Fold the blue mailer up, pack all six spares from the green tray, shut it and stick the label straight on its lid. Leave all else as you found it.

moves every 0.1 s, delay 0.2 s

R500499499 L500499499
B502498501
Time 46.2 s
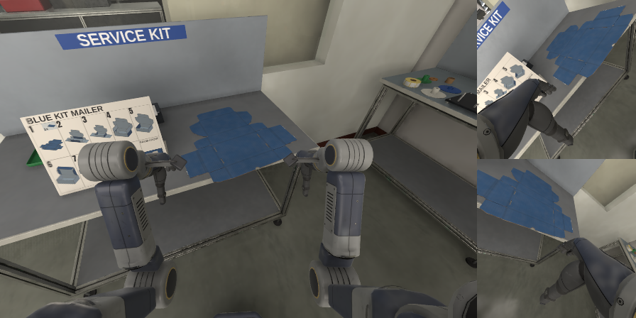C545 R548615349500600500496500600096t515488623i521606624m504606625r487607622l472604602e553626278 L447607338500600500504500400096t515512623i521394624m504394625r487393622l472396602e450623278

B506494505
B513488510
B520481515
B526475519
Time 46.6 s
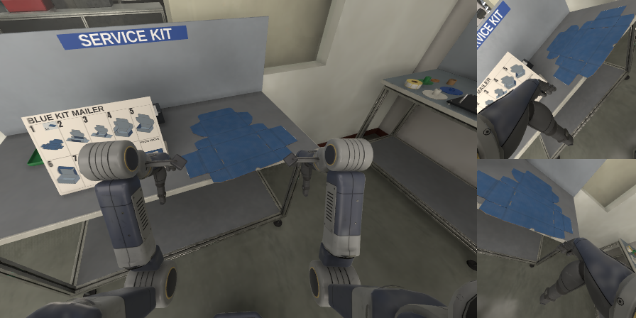C545 R548615349500600500496500600096t515488623i521606624m504606625r487607622l472604602e554626279 L448607338500600500504500400096t515512623i521394624m504394625r487393622l472396602e450623279

B531470523
B536466526
B540463530
B543459532
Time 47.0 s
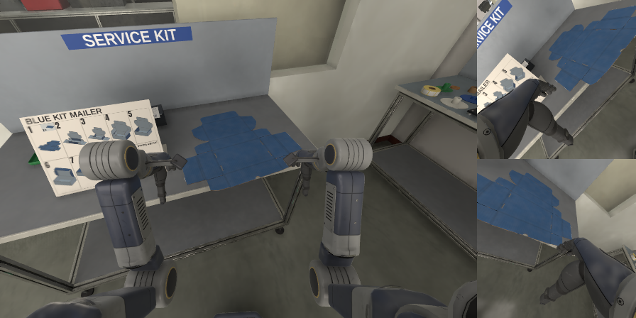C545 R548615350500600500496500600096t515488623i521606624m504606625r487607622l472604602e552626276 L448607338500600499504499400096t515512623i521394624m504394625r487393622l472396602e448623277

B546456534
L501500499 B549455536
B551454537
B551453537
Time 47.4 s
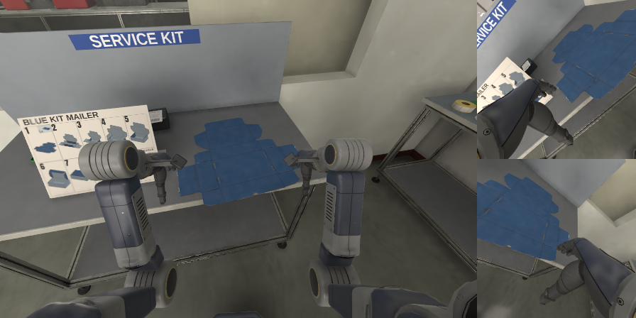C545 R548615349500600500496500600096t515488623i521606624m504606625r487607622l472604602e552626276 L447607338500600500504500400096t515512623i521394624m504394625r487393622l472396602e448623277

B550454537
B548456536
B545458534
B542460531
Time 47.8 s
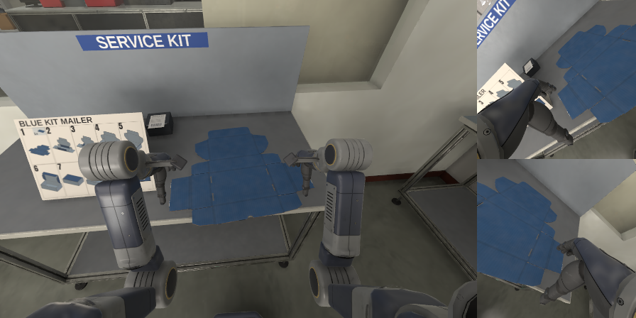C545 R548615349500600500496500600096t515488623i521606624m504606625r487607622l472604602e551626275 L447607338500600499504499400096t515512623i521394624m504394625r487393622l472396602e447623276

B538464528
B534468525
B528473521
B523478517
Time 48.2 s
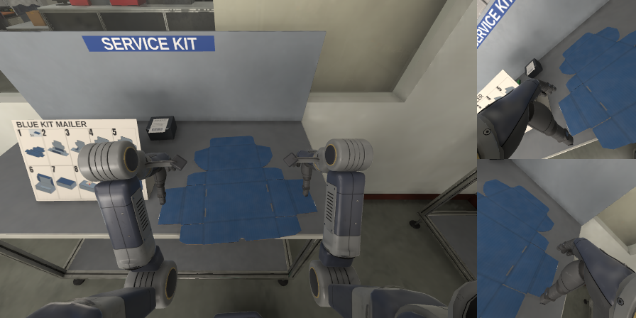C545 R548615349500600500496500600096t515488623i521606624m504606625r487607622l472604602e551626276 L447607337500600499504499400096t515512623i521394624m504394625r487393622l472396602e448623277

B517484513
B510490508
hold
hold
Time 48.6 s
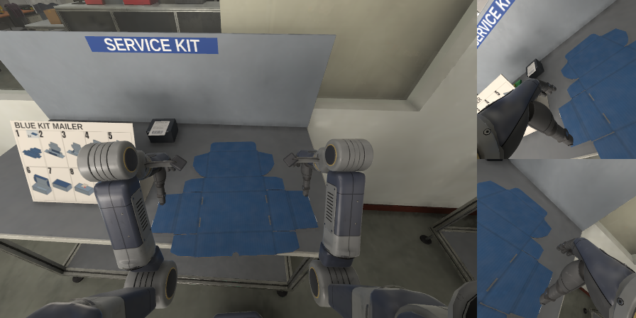C545 R548615349500600500496500600096t515488623i521606624m504606625r487607622l472604602e552626277 L447607337500600499504499400096t515512623i521394624m504394625r487393622l472396602e449623277

hold
hold
hold
hold
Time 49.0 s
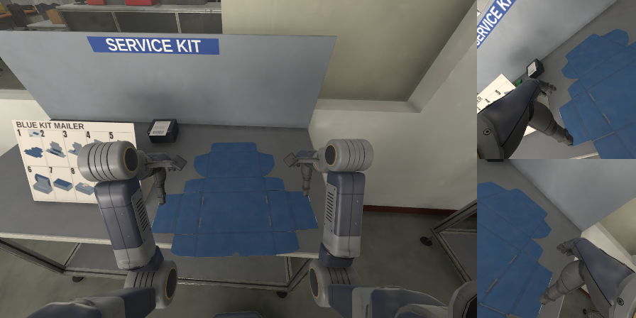C545 R548615349500600500496500600096t515488623i521606624m504606625r487607622l472604602e554626279 L448607337500600500504500400096t515512623i521394624m504394625r487393622l472396602e450624279

hold
hold
hold
hold
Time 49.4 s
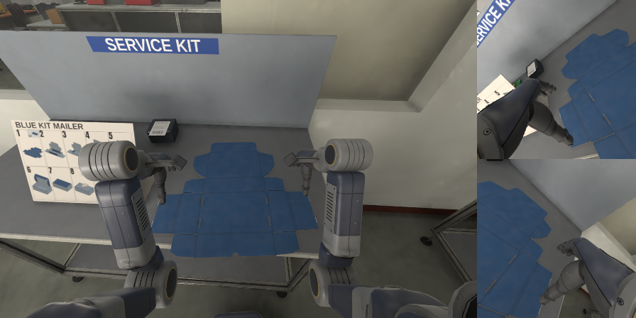C545 R548615349500600500496500600096t515488623i521606624m504606625r487607622l472604602e553626278 L447607337500600499504499400096t515512623i521394624m504394625r487393622l472396602e450623278

hold
Ri499500500m500493500r500499500
Ri497500500m500467494r500480501l501492504
Ri495500500m501445473r501448487l503463506
Ri495500500m502450457r502438457l507439486
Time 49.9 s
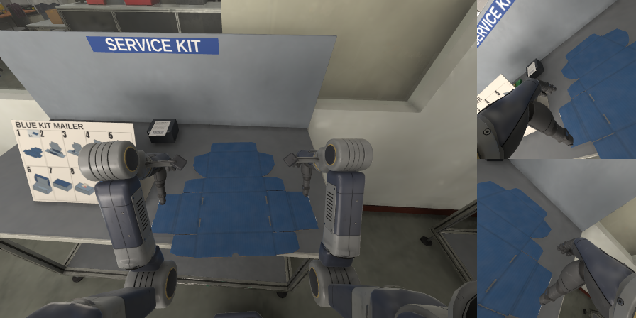C545 R548615349500600500496500600096t515488623i521606624m504601625r487605622l472604602e553626278 L447607338500600499504499400096t515512623i521394624m504394625r487393622l472396602e450623278

Rm502473461r502459447l506447460
Rl504474456
Rm501497492r501499488
Rm500500495r501500498
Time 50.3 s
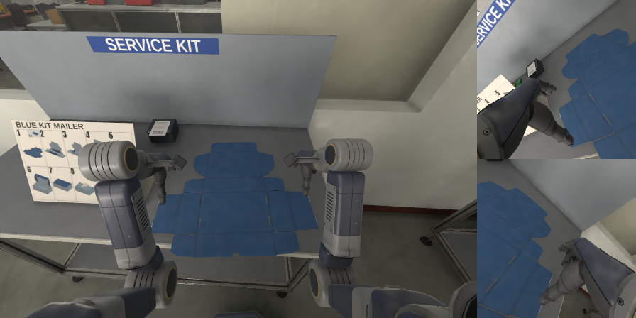C545 R548615349500600500496500600072t515488623i515605624m506544581r489540575l479539579e553626279 L448607338500600499504499400096t515512623i521394624m504394625r487393622l472396602e450623278

Rr500500498l501500498
Rr500500496l500501496 Lt501500500i500499500
Rr500500498l501500498 Lt524485503i501491496m500495499r500499500
Rr500500499l500500498 Lt552455494i502480490m500483497r499490497l499497498
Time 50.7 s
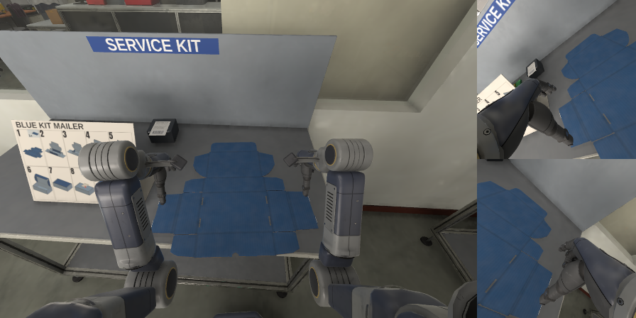C545 R548615349500600500496500600072t515488623i515605624m506544575r490540568l479538563e553626279 L448607338500600499504499400096t515512623i521394624m504394625r487393622l472396602e450623278

Rl500500499 Lt557426475i505465476m500470490r498479491l496495496
Lt528412457i505469475m500463481r496475486l491488490
Lt493428458i503483484m500472482r496475482l489482483
Lt479458475m500486489r497485487
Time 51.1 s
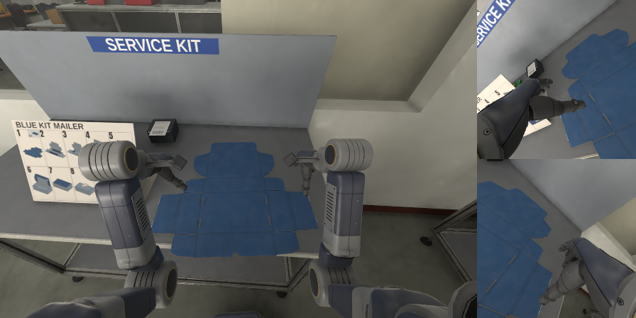C545 R548615349500600500496500600072t515488623i515605624m506544575r490540567l479538560e553626279 L448607338500600499504499400073t576456610i525367608m504369619r486377616l470394601e450623278

Li500499498m501495494r499492492l496492491
Lt492494497r500496495l499497496
Lt494497500r500497497l499498497
Lm500499499
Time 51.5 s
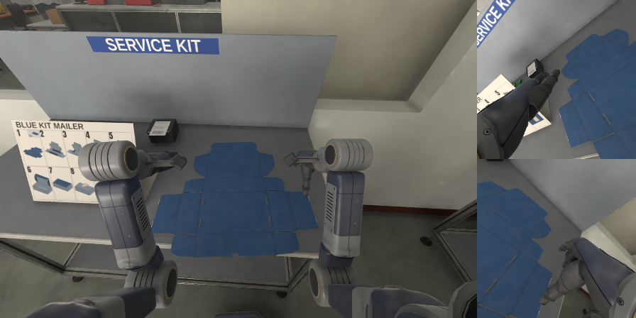C545 R548615349500600500496500600072t515488623i515605624m506544575r490540567l479539560e553626279 L448607338500600499504499400031t560399576i526357598m504348603r483358600l461379588e450623278

Lt498498499
Ll500498497
Lt499499499
Lt498499500
Lt501500500
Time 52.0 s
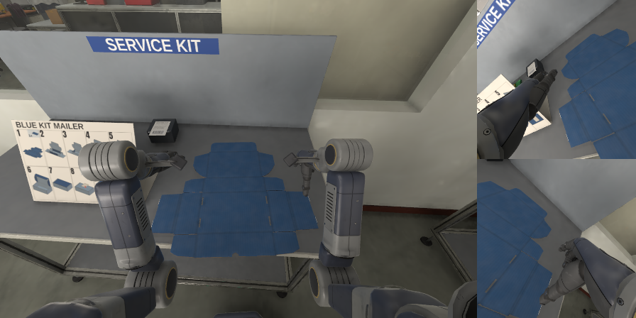C545 R548615349500600500496500600072t515488623i515605624m506544575r490540567l479539560e553626279 L448607338500600499504499400030t556396575i526357597m505346602r483355598l460379588e450623278

hold
Lt499499500
Lt497499500
Lt498499500
Lt501500500
hold
Lt502501500
hold
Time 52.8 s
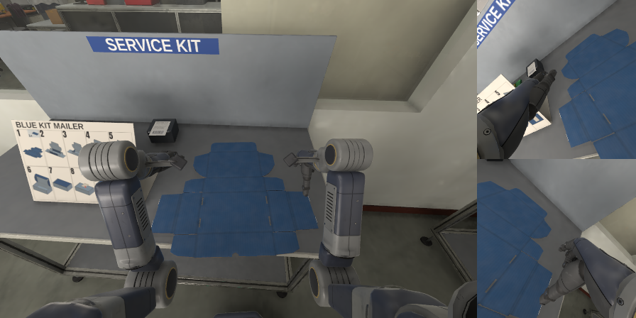C545 R548615349500600500496500600072t515488623i515605624m506544575r490540567l479539560e553626279 L448607338500600499504499400029t555396575i526357597m505346602r483355598l461379588e450623278

Lt500500499
Lt499500500
hold
hold
hold
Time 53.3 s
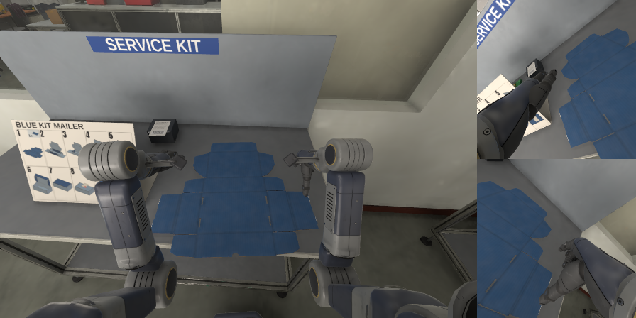C545 R548615349500600500496500600072t515488623i515605624m506544575r490540567l479539560e553626279 L448607338500600499504499400030t555396574i526357597m505346602r483355598l461379587e450623278

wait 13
R495503499500498500500t500501500i500499500 L502507492501502500500
R489506499500496500500t500504501i500497501 L505515485502504500500
R483509499500494500500 L507524479502506500500
R479511499500492500500t500504501i500495501 L508530474503508499500
R476514499500491500500t500504501i500496501 L509533470504509499500
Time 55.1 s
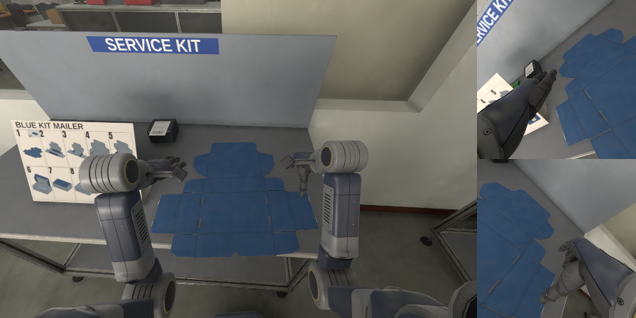C545 R545617349500600500492500600069t515490624i515604624m506544575r490540567l479539560e553626277 L449611334500600501500501400030t555396574i526357597m505346602r483355598l461379587e449626273

R475514500501491500500t500506501i500495501 L509534469504509499500l499498497
R475514500501490500500t500508502i500492502m500500499r500500499 L510535468504510499500
R475514499500490500500t500502500i500496500 L510535468504510499500
R475515499500491501500t500502499i500497499 L510535467503509500500
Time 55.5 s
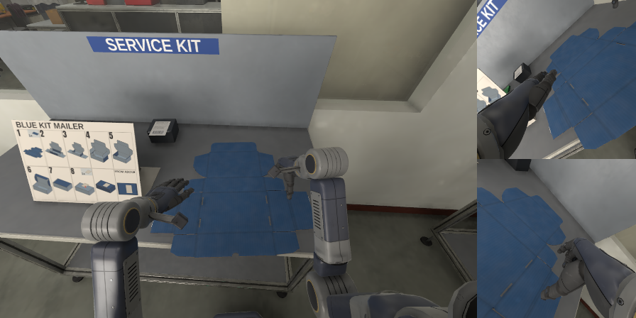C545 R535624350500600500478500598060t515496625i515598626m506544575r490540567l479539560e551628274 L453626321501600507486507401030t555396574i526357597m505346602r483355598l460379587e446633245

R475516499500490501500t500500499i500500499 L511534467503509499500l500498497
R476515499500490500500t500502499i500497499m500500501 L512531465504509499500
R476514499501491500500t500504500i500495497 L511528462505508499500
R479513499501492500500t500504500i500495496 L512523460505508498500
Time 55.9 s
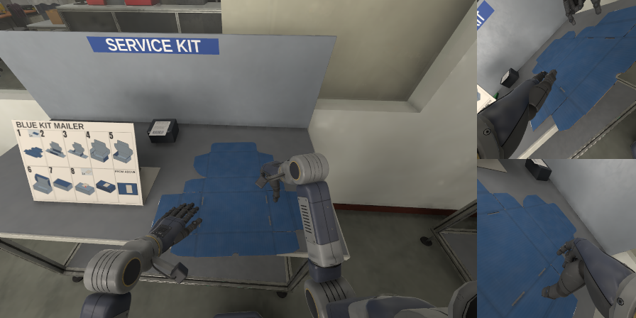C545 R523631350500600499463500593055t515499625i515593625m506544574r490540566l479539560e550629271 L458641307504599512472512405030t555396574i526357597m505346602r483355598l460379588e441626210

R483512499500493500500t500505497 L513520459505507497500
R486510500500495501500t500508499i500495500m500500499 L513518458505507498500
R489509501500496501500t500514501i501487499m500500497r500501498l501501498 L512517459505507498500
R493508501501497500500t500499499i500501499m500499500r500501500l500501500 L511518463505506498500
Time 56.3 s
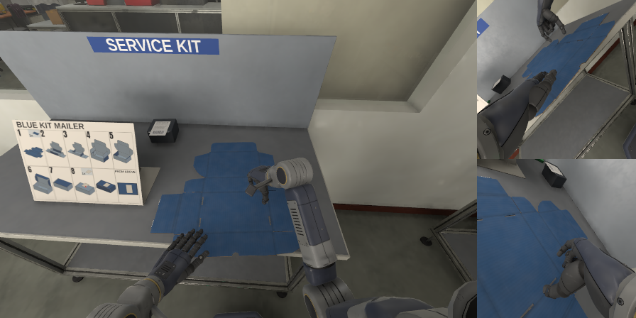C545 R515636350500600500453500588045t516505623i515587622m506544575r490540566l479539560e549630270 L463651290508598518461520410030t555396574i526357597m505346602r483355598l461379588e434605184

R496508500t500499500i500502500m500500501 L510520469504504498500
R497507499500499500500t500503500i500498500m500500499r500500499l500500499 L509521479503502498500
R498507499t498497497i500503500m500500501r500500501l500500501 L507522488503502499500
R498507500m500500501 L505521496502501499500
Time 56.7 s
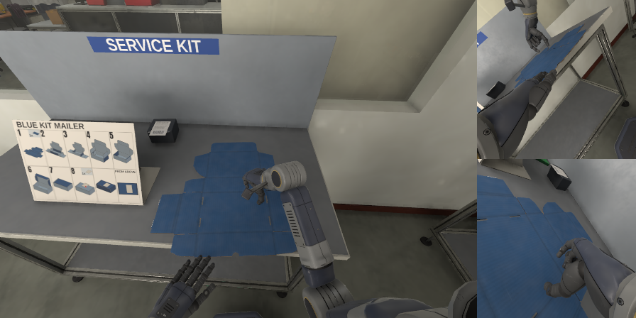C545 R512640351500600500450500586040t515509623i515584622m506544574r490541565l478540559e549630269 L468660275513596524455527415030t555396574i526357597m505346602r483355598l461379588e421587177

R497507500500499500500t499495497i499506500m500500501 L505518503502500499500
R497507499t499498499 L505511509
R498507499 L505505513
R499506499 L504502514
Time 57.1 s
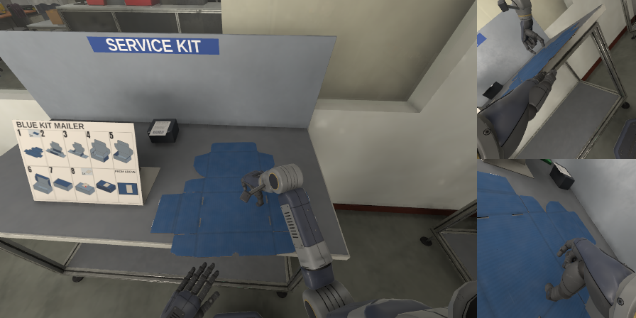C545 R510644351500600500448500586043t514507620i515587621m506544574r490541566l478539560e549630268 L471669275514595527454531416030t555396574i526357597m505346602r483355598l461379588e417590180

R499506499500499500500 L504500513
R499505499t501500500 L503499511
R499503499t502500500 L502499509
L501499505
